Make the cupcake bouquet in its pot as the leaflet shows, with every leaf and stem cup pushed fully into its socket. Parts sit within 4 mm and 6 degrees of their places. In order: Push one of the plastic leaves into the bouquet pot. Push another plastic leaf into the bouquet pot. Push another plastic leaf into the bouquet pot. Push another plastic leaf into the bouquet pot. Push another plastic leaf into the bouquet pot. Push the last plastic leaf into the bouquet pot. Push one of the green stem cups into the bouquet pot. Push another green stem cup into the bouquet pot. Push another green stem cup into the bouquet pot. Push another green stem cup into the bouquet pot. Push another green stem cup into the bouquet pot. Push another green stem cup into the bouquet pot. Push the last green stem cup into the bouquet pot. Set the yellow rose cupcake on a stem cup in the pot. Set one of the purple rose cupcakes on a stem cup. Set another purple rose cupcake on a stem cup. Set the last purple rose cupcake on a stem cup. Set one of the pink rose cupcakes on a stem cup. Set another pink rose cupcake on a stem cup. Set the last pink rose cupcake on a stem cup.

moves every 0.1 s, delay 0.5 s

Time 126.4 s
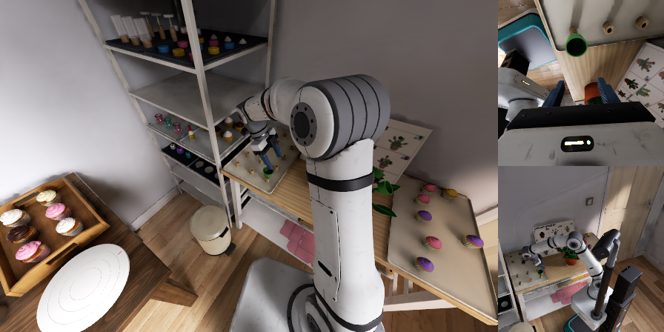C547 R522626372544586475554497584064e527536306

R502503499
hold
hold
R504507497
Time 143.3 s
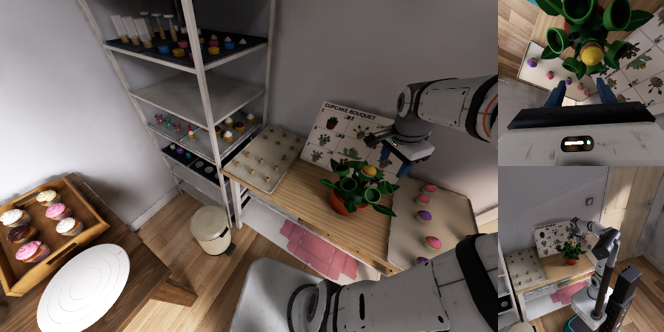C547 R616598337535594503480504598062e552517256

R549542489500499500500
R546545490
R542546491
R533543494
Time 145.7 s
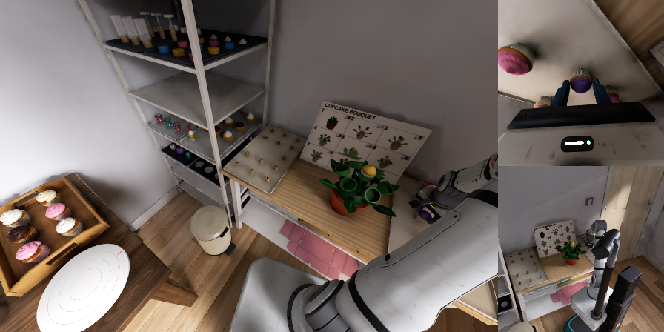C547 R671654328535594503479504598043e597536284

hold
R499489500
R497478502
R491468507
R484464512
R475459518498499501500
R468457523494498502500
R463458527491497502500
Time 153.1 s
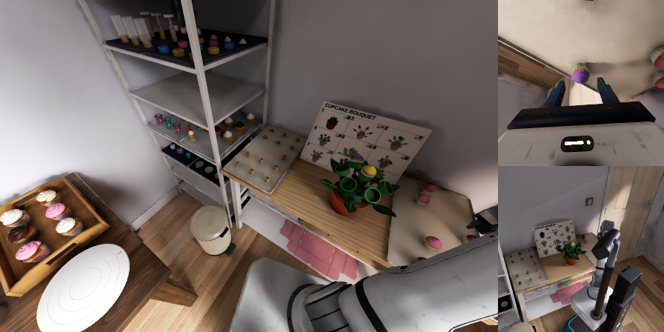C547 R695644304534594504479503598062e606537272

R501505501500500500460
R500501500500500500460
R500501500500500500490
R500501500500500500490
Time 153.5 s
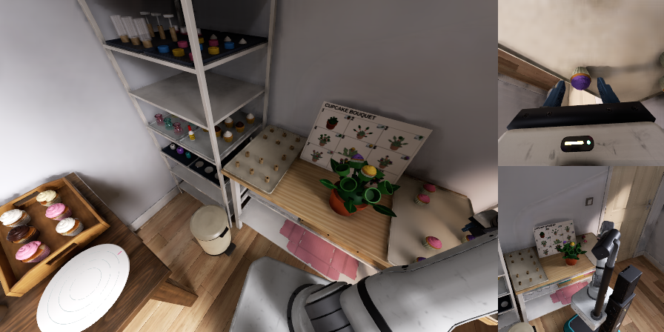C547 R698652305535594504479504598060e610541273

R500501500500500500490
hold
hold
hold
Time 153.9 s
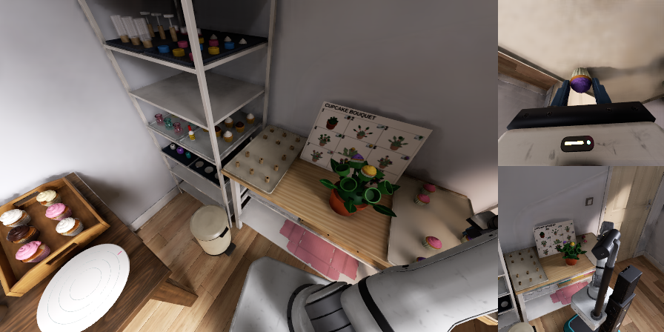C547 R699653305535594504478504598043e611542274

hold
R499491500
R497481500500500501500
R490472503502500503500
R480469506503501505500
R468465510505501507500
R459463513507500509500
R454464514507500511500
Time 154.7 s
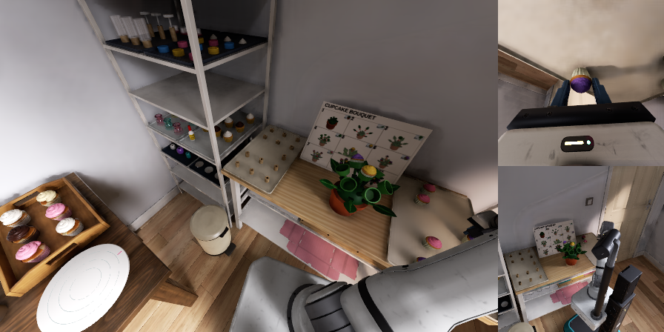C547 R698651305535594504478504598043e610541274

R451466514507500511500
R450467515507500511500
R450468515507500510500
R449469516507500510500
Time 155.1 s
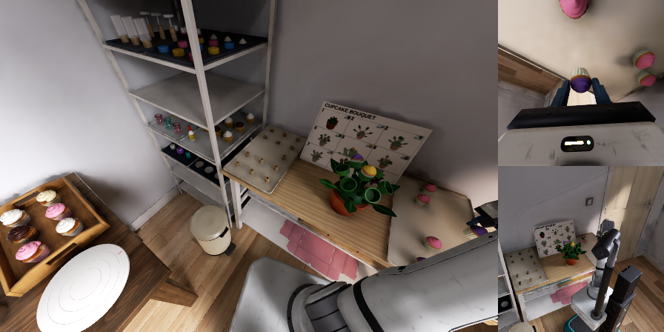C547 R688637308527596509479496598043e601534271

R448470516507500510500
R447471516507500511500
R447472517507500511500
R447476518508501511500
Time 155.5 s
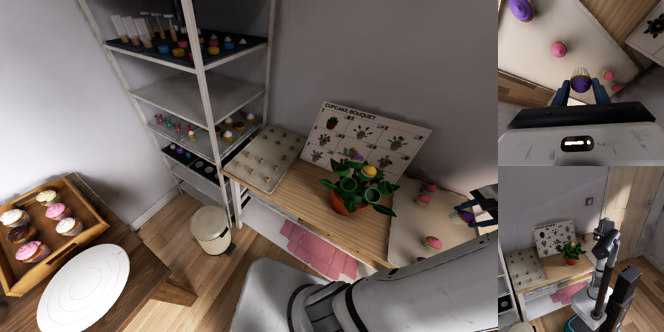C547 R667622314513597519481484597043e587526267

R448481518508500511500
R457491516506500509500
R467501514504500506490
R478509511502500504490
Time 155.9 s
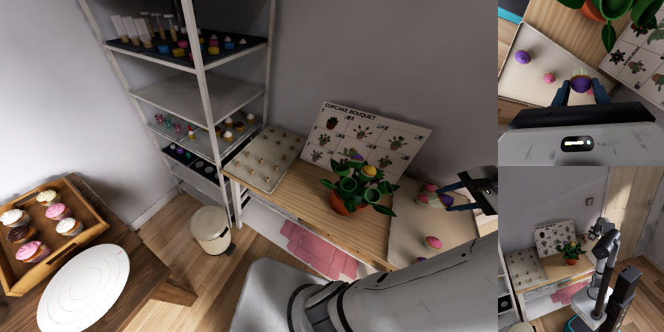C547 R642608321497595530486470594042e568519260

R487511507501500502490
R495507504
R499502501500500500500
R500500500
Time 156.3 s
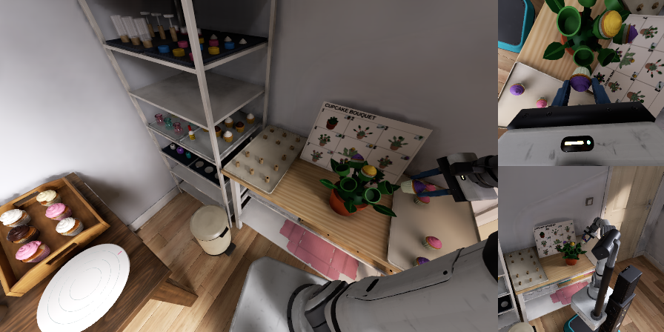C547 R623603327486591538490461591041e559517257

hold
hold
hold
R501498500494497499500
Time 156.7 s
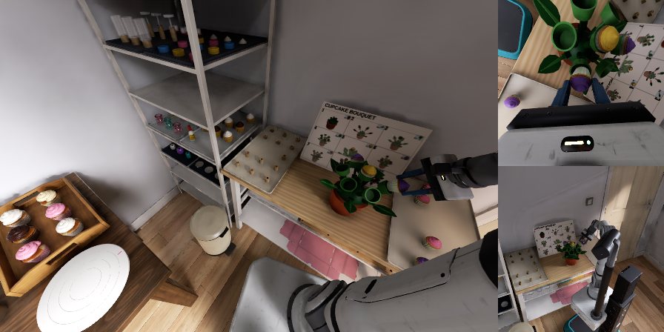C547 R619606329484591538491460591041e559517257

R501497500489495498500
R500498501490495498500
R500499500493496498500
hold
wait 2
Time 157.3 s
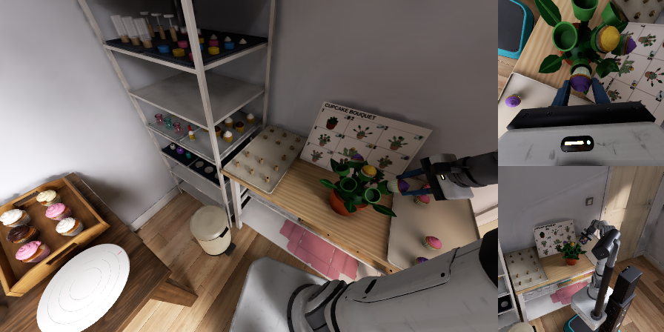C547 R620606329484592535489463592041e560517258

R499502500
R497504502
R495507503
R495509504
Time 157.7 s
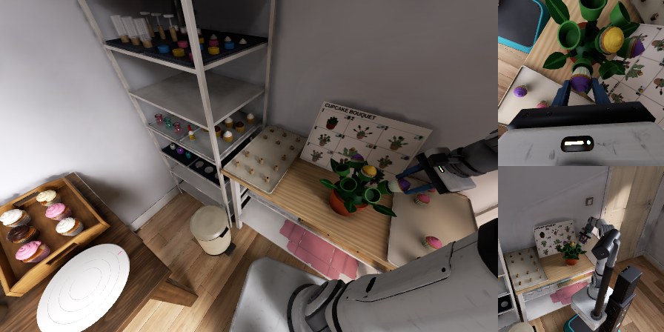C547 R620606330485596524483474595041e561518260

R495508504
R496507503
R496505502
R498503501500500501514
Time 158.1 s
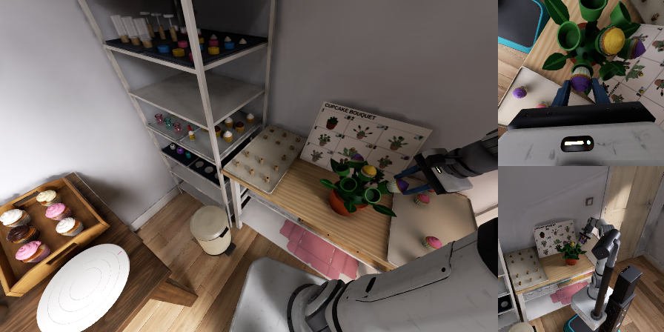C547 R618607330485596524483474595041e561518260

R499501501500500500513
R499501501500500500500
R499500500
hold
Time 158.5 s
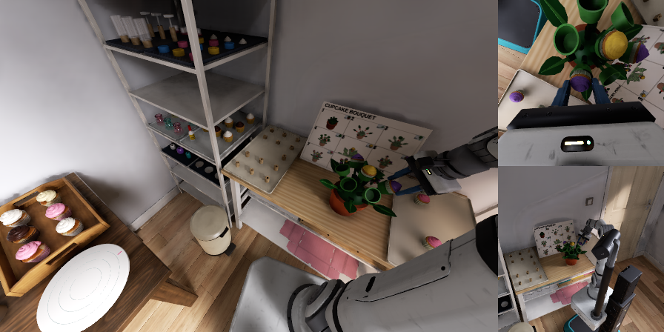C547 R617610331485596524483474595041e561518261

hold
hold
hold
hold
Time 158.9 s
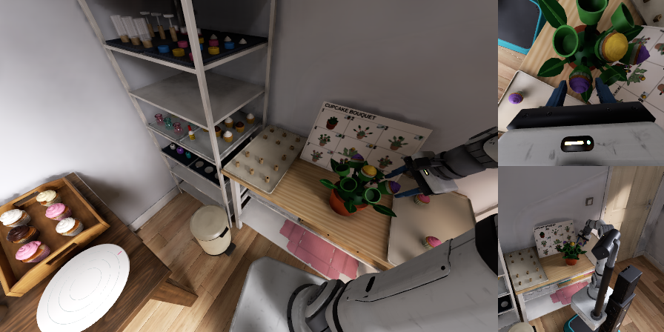C547 R616611332485596524483474595054e561518261

R502490497
R505480493
R510478482498500499500
R516485471496499498508
R521502461494499497500
R524519456493499496500
R524530455492499495500
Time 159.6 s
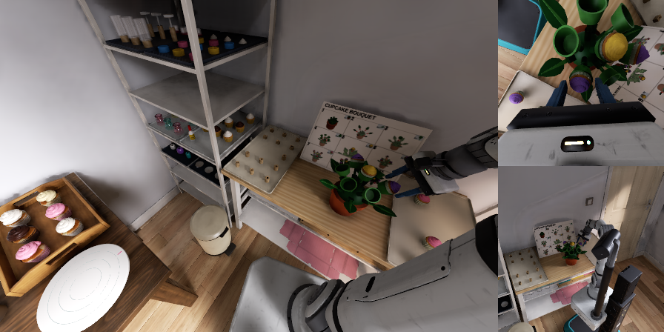C547 R616610331485596524483474595054e561518260

R524534456492499495500
R523536457492499495500
R522538459492499495500
R520540462492499495500
